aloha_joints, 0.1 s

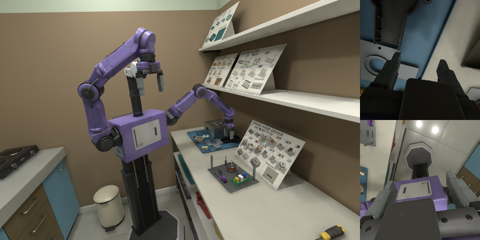R joints 169 8 52 60 59 -164 118, 351 -74 598, 1 0 -100, 0 -100 0, 94. L joints 145 34 -53 89 29 -54 11, 311 670 100, 0 0 -100, 92 -40 0, 70. Torso joints 785. Base. Camera 975 -497 682, -70 65 -30, 70 71 -8
[2.536, 0.588, -0.933, 1.545, 0.512, -0.951, 0.186, 0.74, 2.957, 0.136, 0.899, 1.050, 1.036, -2.863, 2.054, 1.00, 0.785, 0.000, 0.000, 0.000]

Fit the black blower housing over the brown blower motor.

[2.553, 0.760, -0.990, 1.355, 0.473, -1.033, 0.055, 0.74, 2.957, 0.136, 0.899, 1.050, 1.037, -2.864, 2.055, 1.00, 0.785, 0.000, 0.000, 0.000]
